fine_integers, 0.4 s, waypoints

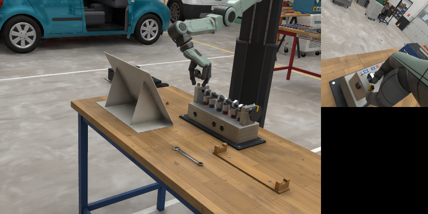R 674 -251 1046, 0 0 -100, 17 99 0, 13, tips 20 33 149, 21 79 150, 8 52 90, -13 49 79. Base. Camera 2388 -58 1549, -92 -20 -35, -23 97 7
67383,-25133,104556,-2653,-31295,65,1313,1954,3343,14854,2069,7913,15007,782,5219,8974,-1349,4861,7943,0,0,0

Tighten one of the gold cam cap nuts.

67314,-25177,104508,-2662,-31295,67,925,1954,3693,14854,2069,7563,15007,777,5219,8984,-1352,4861,7953,-4,1,-4
